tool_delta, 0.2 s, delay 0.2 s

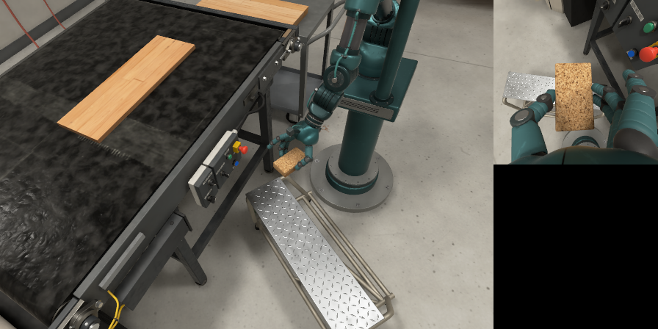R 66 924 719, -49 82 -31, -60 -5 80, 55, tips 0 -41 144, 35 79 144, 12 33 146, -12 33 146, -35 79 144. Camera 1715, -8 79 60, 100 10 0

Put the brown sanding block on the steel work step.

R440490582499500502485t500531492i500501500m500473493r500474493l500501500
